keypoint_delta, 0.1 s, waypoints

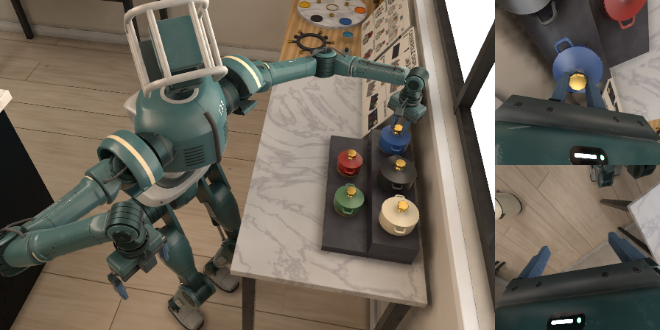R -224 891 459, 0 100 0, 63 0 78, 110. L 528 1035 1082, 0 100 0, -65 0 76, 31. Base. Camera 1216, 1 75 66, 100 -1 0

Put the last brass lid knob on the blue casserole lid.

R501500500 L501503498528500481471500520 B500500500
